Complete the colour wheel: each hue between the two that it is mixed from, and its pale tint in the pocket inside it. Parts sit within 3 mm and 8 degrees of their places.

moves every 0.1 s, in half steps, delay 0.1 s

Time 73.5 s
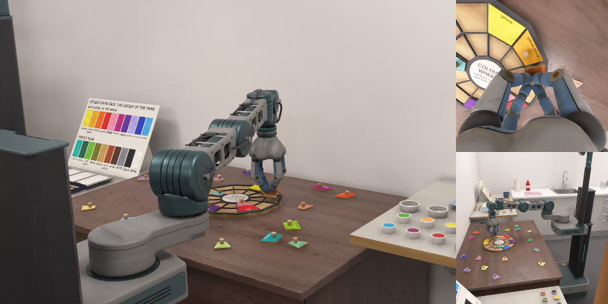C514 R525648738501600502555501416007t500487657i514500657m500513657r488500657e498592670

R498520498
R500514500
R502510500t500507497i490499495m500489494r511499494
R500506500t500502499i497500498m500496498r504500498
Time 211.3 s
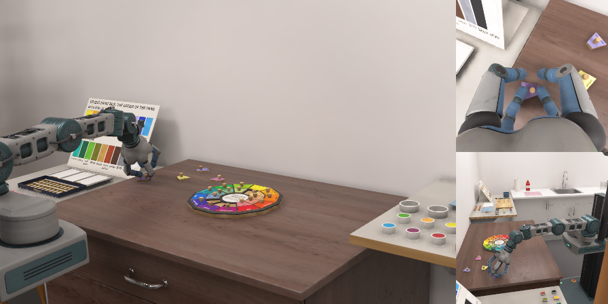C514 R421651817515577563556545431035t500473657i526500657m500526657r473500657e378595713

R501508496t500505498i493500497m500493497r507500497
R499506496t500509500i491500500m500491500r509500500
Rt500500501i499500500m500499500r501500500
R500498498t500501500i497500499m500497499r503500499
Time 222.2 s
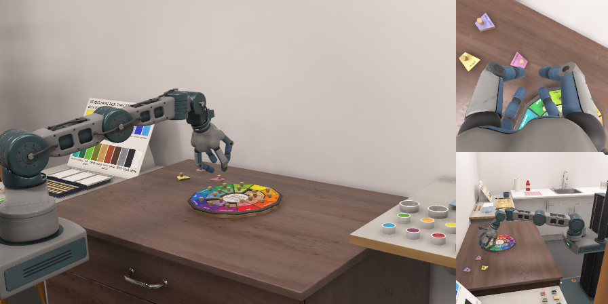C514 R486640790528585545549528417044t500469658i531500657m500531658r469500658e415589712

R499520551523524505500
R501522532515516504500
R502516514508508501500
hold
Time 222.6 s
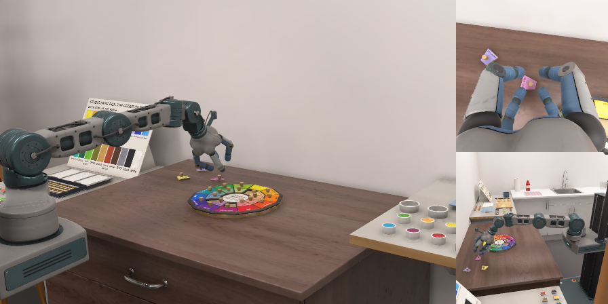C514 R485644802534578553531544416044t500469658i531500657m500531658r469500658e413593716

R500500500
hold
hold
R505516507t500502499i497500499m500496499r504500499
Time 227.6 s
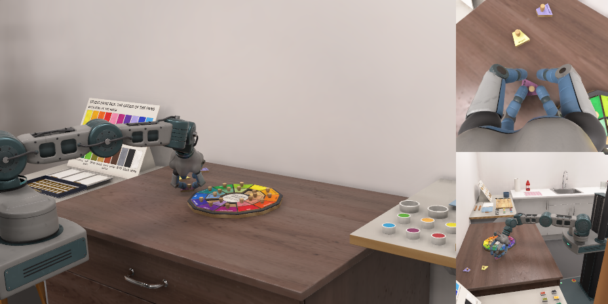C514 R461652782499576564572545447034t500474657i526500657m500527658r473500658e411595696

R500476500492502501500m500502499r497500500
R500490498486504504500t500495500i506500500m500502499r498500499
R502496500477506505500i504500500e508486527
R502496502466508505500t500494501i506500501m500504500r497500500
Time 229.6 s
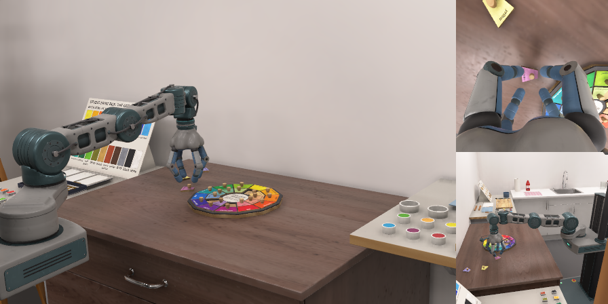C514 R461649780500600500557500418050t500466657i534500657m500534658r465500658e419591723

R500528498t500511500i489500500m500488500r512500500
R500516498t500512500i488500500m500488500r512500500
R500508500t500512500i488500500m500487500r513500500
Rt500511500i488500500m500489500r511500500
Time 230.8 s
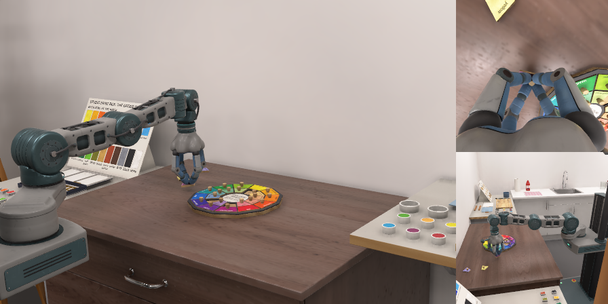C514 R462649778500600500564500423009t500485656i514500655m500513656r487500656e419594722

R545472435500440500500t500506497m500491495r509500495
R555486418500430500500t500507497i490499496m500490495r510499495e546482451
R561496405498424502500i490499495
R570498393498422502500i490499495r511499495
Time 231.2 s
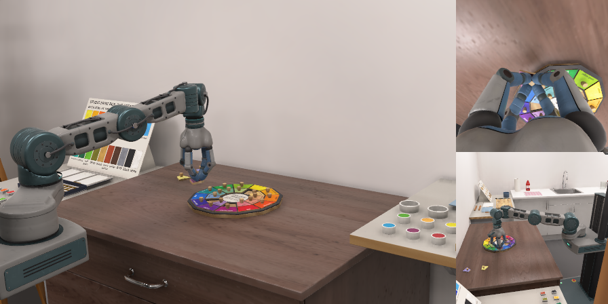C514 R472644764501600500591499458008t500486656i514500656m500513655r487500656e425589714

R573498389500422502500
R571498391500422502500
R565500400498424502500
R555504418498430502500i490499495m500489494r510499494
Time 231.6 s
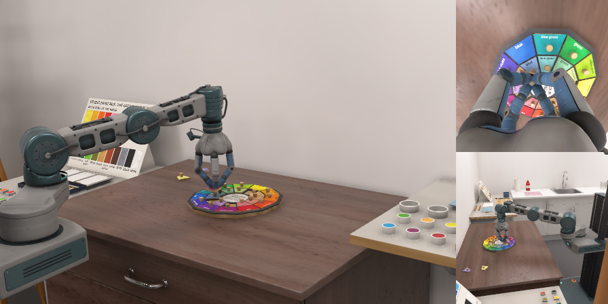C514 R486644741501600501599499514008t500486656i514500656m500513656r487500656e436588702

R543506435498438500500e531504465
R530510455500454500500i490499495r510499494e517508475
R518512471500470500500i490499495r510499494e510510484
R512510484498486500500i490499495r510499494e503506493
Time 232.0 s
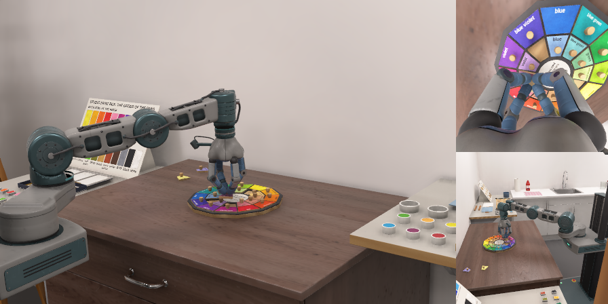C514 R494645729500600501586500551008t500486656i514500656m500512656r487500656e443589694

Ri490498495r510498495e500504500
Ri490498495r510498495
Rt500507496i490498495r510498495
Ri490498495r510498495
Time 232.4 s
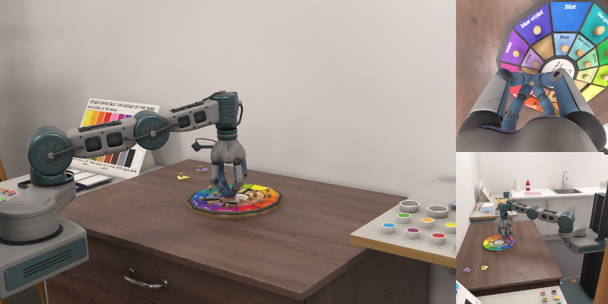C514 R495646728500600500584500555008t500486656i514500656m500512656r487500656e444590693

R500506500i490498495r510498495
R500516500i490498495r510498495
R502522498i490498495r510498495
R502520500i490498495r510498495
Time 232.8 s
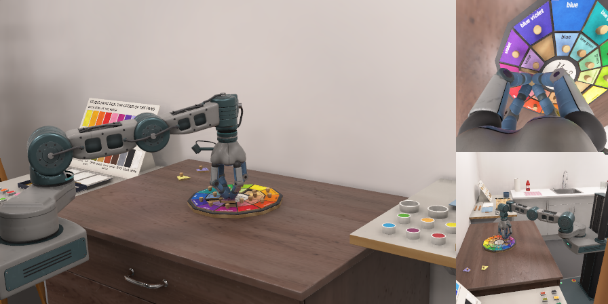C514 R496648728500600500584500554008t500486656i514500656m500513656r487500656e444591693

R502516500i490498495r510498495
R500512500i490498495r510498495
R500510500t500503499i495499498m500494497r505499498
R500506500t500499500i499500500m500499500r500500499
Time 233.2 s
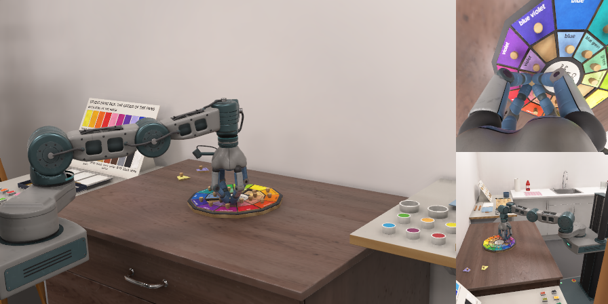C514 R496651728500600500584500554008t500486656i514500656m500513656r487500656e444595693

R500502500t500498500i502500500m500502500r498500500
R500498500t500496500i504500500m500504500r496500500
R500490500t500493500i508500500m500509500r492500500
R502474500t500493501i508500501m500509501r492500501
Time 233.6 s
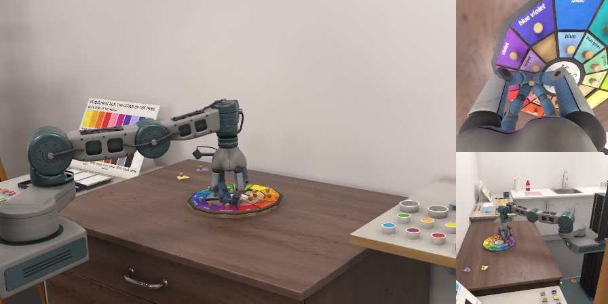C514 R496652728500600500584500554014t500483656i517500656m500515656r484500656e444596693

R497464508502504500500t500494501i507500501m500508501r492500501
R489460524506512499500t500496501m500505501
R476464546510526497500t500496501i504500501m500504501r496500501
R467470563516538496500
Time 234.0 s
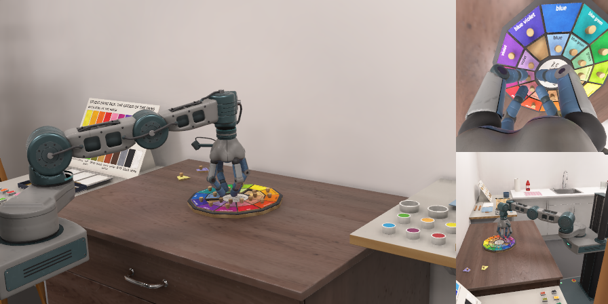C514 R495644731501600502587498549030t500475657i524500657m500524657r475500657e443589694

R455480583520550495500t500497500i503500500m500503500r497500500
R448490600526560498500
R440496618530566500500t500498500i503500500m500503500r497500500
R435496626533570503500e406504534
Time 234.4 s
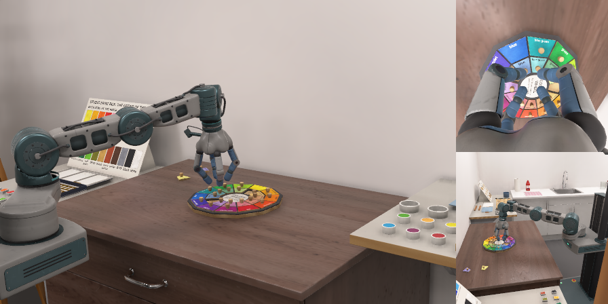C514 R485641750506598517599492512037t500472657i527500657m500527657r472500657e432588699

R433496629535572505500t500498500i503500500m500503500r498500500e394484533
R433498625536572509500m500502500e403482530
R434502622538570511500t500498500i502500500m500502500r498500500e419496530
R434504622540568514500r498500500e427510528
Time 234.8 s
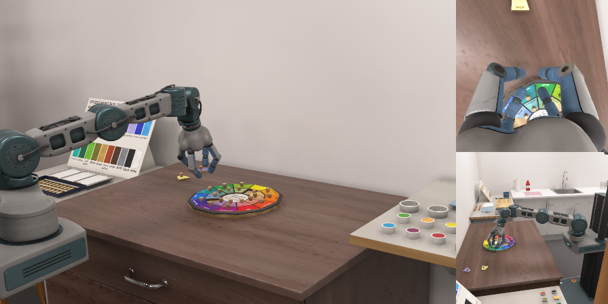C514 R471640777513593535592502460042t500470658i530500657m500530657r470500657e413586706

R434504620541564518500t500499500e435516529
R438504616539560519500e444518534
R448508600535552519500e452520531
R455510583531540518500
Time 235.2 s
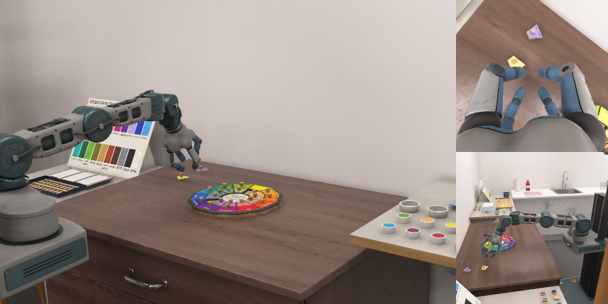C514 R458641802521583551564528428044t500469658i531500657m500531658r469500657e401588712

R466514561524528513500
R478522544515518508500
R488520526509512505500
R495512511
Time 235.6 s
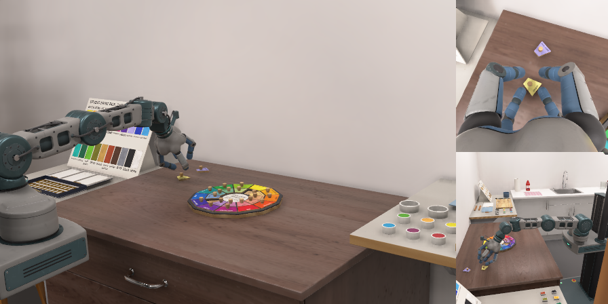C514 R452644814524577559546544423044t500469658i531500657m500531658r469500657e395591717

hold
hold
hold
R505514507t500501500i499500500m500499500r501500500
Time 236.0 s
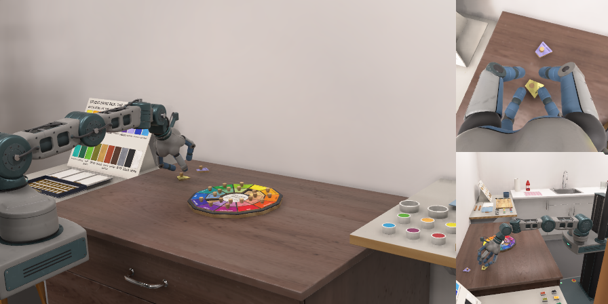C514 R452645814525577559544545423044t500469658i531500657m500531658r469500657e394592717

R508528517t500504499i494500498m500494498r506500498
R506534515t500505500i495500500m500495500r505500500
R503526508502500500500t500502499i497500499m500497499r503500499
R498514500t500505498i493500498m500493498r507500498
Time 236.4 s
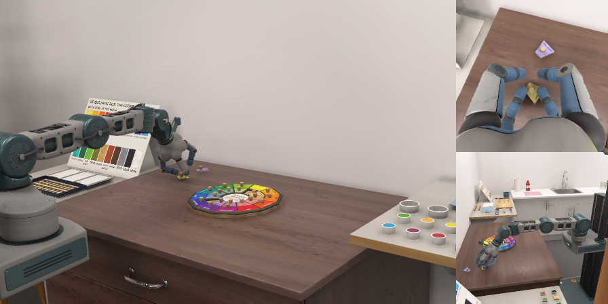C514 R453651817525577559544545423035t500473657i527500657m500527657r473500657e396594720

R498510498t500509501i492500501m500492501r508500501
R497508496t500509501i491500501m500491501r509500501
Rt500508501i492500501m500492501r508500501
Rt500499499i499500499m500499499r501500499
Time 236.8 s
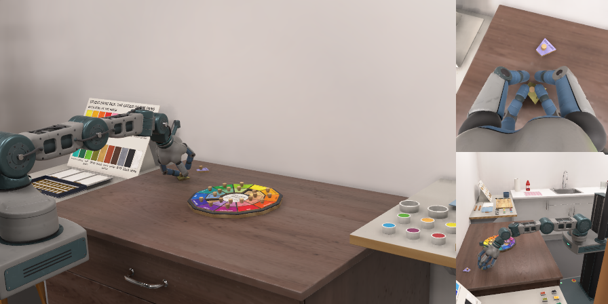C514 R452652817525576560545546423020t500481658i519500657m500520658r480500658e395596719

Rt500500497i497500496m500495495r505500495
Rt500503496i493500494m500490493r510500493
Rt500504497
R499490496
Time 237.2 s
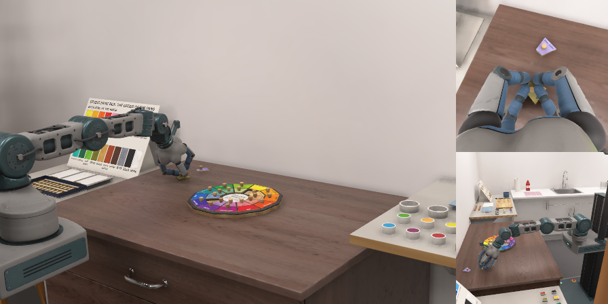C514 R452653817525576560545546423016t500484654i513500653m500518656r481500655e395596719

R499480490500498500500i499500500
R502466471500492500500e501488476
R507460449500482500500
R520462414500472500500
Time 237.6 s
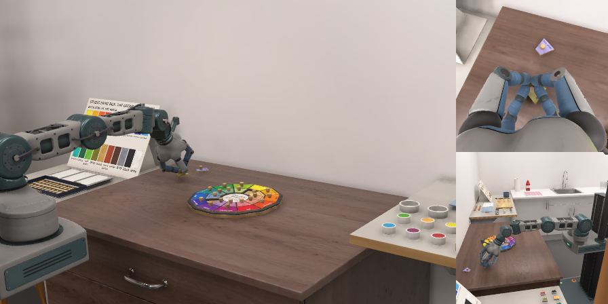C514 R452648813523576561548546425014t500485653i511500652m500518655r481500655e395594717

R527476389500462500500
R526494385500460502500e554486426
R520514396498462502500e552498440
R513532423498472502500e542510458
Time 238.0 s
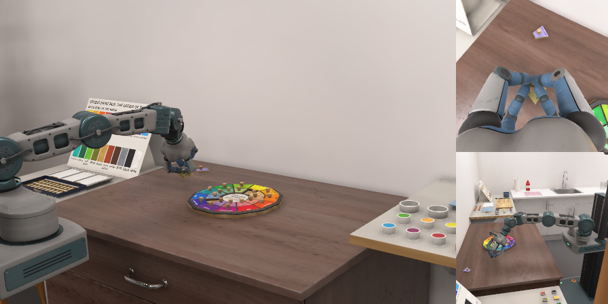C514 R457644791508576564565545439014t500485653i511500652m500518655r481500655e402590702

R509540448498480502500e533520475
R505536475e519516489
R503528492
R502516500
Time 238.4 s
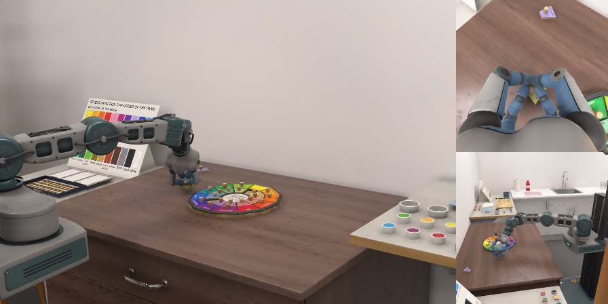C514 R458651782500577564571545446014t500485653i511500652m500518655r481500655e408593696

R502512500
hold
hold
hold
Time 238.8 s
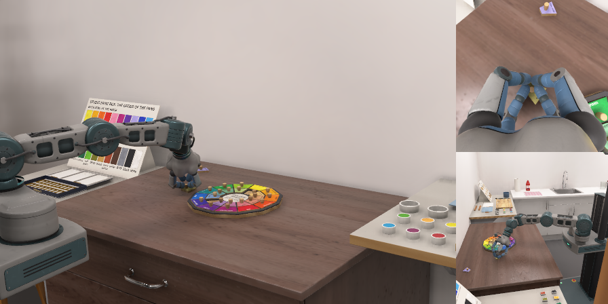C514 R459653782500577564571545446014t500485653i511500652m500518655r482500655e409594697

hold
R500500502t500499500m500492496r507500496
Rt500496502i506500502m500498499r502500499
Rt500491503i512500504m500505501r495500501
Rt500490504i514500505m500508502r493500502
Rm500508502r493500502
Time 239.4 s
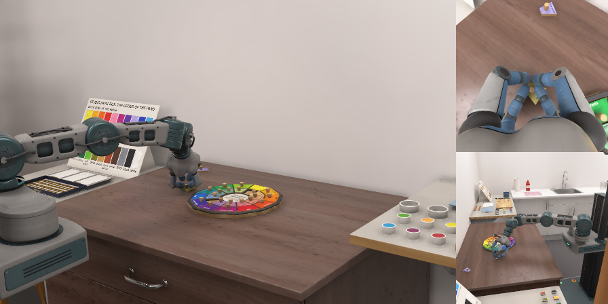C514 R459653783499577564571545446020t500481655i516500654m500519656r480500656e409594697

R500500500t500497501m500507502r493500502
R500498500m500507502r493500502
R500494500m500507502r493500502
R500484500m500506502r494500502
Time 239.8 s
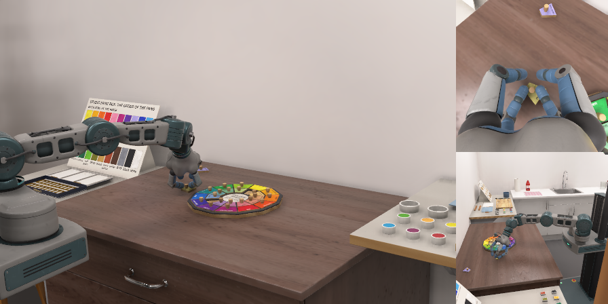C514 R459652783500577564571545446031t500474657i525500657m500524657r476500656e409593697

R500472498t500497500i504500500m500507502r493500502
R502460498494504503500m500502500r498500500
R502456500487510508500t500495500i506500500m500502499r498500499
R502462502476518514500i504500500
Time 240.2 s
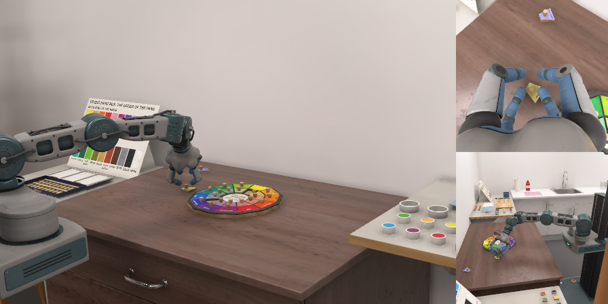C514 R459647782500578563570545445040t500472657i528500657m500531659r469500658e409590697

R500472500466526517500t500495500i505500500m500504499r497500499
R498482500458534518500t500496500i504500500m500503500r497500500e512464553
R498490502452538517500e517476562
R501496504450542515500
